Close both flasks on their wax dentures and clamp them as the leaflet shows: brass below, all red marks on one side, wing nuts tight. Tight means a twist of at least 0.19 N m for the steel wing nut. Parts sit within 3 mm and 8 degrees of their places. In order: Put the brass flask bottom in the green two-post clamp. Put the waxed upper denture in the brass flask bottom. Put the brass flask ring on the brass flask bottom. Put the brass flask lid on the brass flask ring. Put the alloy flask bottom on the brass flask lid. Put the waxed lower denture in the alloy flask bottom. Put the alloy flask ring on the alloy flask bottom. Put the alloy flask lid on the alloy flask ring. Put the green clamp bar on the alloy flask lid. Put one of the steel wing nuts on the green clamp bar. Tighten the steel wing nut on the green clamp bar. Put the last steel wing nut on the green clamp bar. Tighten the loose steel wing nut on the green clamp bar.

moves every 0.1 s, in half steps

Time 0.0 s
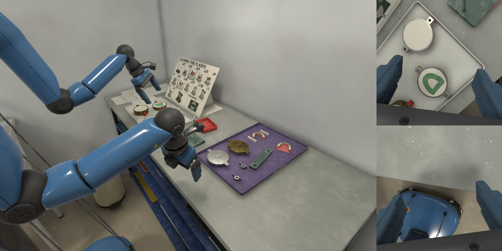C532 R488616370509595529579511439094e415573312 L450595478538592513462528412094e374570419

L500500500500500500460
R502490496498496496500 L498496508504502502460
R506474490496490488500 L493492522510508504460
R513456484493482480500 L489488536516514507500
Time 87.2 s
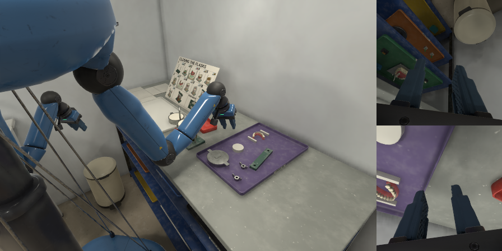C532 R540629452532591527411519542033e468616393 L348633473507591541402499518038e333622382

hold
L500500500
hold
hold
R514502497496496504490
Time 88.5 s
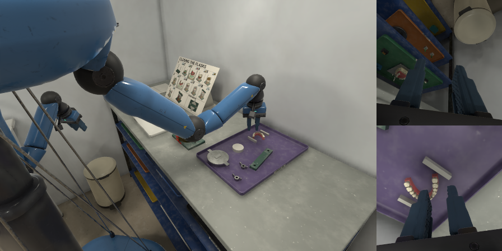C532 R568630447507599509401506515023e498595404 L348633473507591541402499518038e333623382

R567502487484482511500
R546512490488488508500
R524522493494494504500
R508518498498498500500
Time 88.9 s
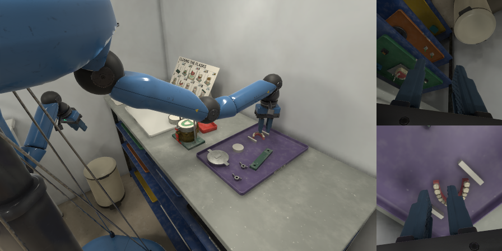C532 R579633445499600500400499505023e509580407 L348633473507591541402499518038e333623382

R502504500
hold
hold
R502518500
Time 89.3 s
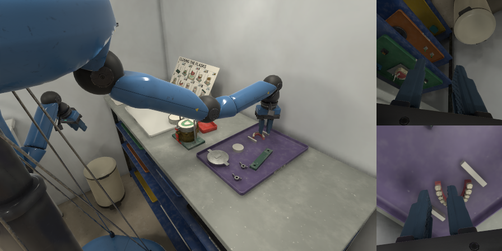C532 R579634445500600499400500505023e509580407 L348633473507591541402499518038e333623382

R502536502
R500536500
R500526500
R500516500
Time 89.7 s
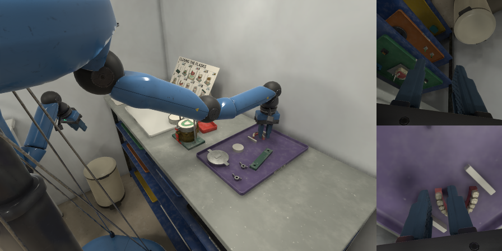C532 R579641445500600499400500505023e509580407 L348633473507591541402499518038e333623382

hold
hold
hold
R500500500500500500496
hold
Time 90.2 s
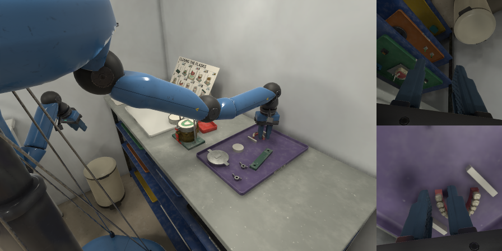C532 R579642445500600500400500505023e509580408 L348633473507591541402499518038e333623382

hold
R498498500500500500496
hold
R500500500500500500496
